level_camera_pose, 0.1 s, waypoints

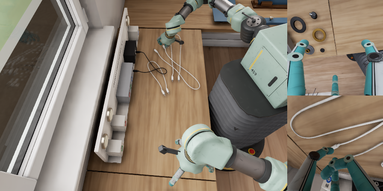R 101 943 955, -14 92 36, -78 12 -61, 23, tips 0 -13 147, -18 -10 95, -21 12 147. L 120 699 136, 0 100 0, -29 0 96, 142, tips 0 82 147, 71 -41 147, -71 -41 147. Base. Camera 1690, -4 86 51, 100 4 0
R525736489486592536422512439023t500500500i500500500m500500500 L530675284500600500471500596142t500500500i500500500m500500500 B500500500

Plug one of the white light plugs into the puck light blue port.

R527737489487593535437520425022
